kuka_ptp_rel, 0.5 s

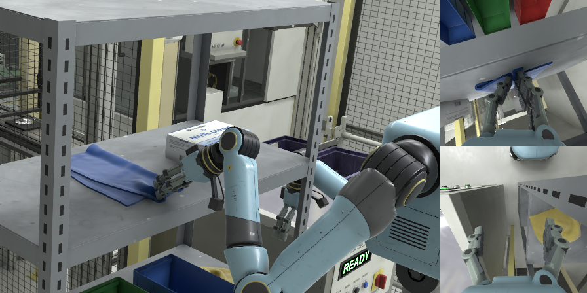R joints 27 0 81 0 -108 0, 515 -241 1100, 0 0 -100, 0 100 0, 104. L joints 21 35 133 21 -103 5, 498 365 1392, 75 17 -64, 6 94 33, 5. Torso joints 747. Camera -530 1491 2004, 58 -75 -31, -77 -64 10

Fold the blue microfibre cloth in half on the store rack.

R: PTP_REL {A1 -0.08, A2 0.02, A3 0.15, A4 0.03, A5 -0.04, A6 -0.01}
L: PTP_REL {A1 1.99, A2 -1.61, A3 0.41, A4 -0.81, A5 -2.41, A6 -1.08}
L: GRIP(5.7)
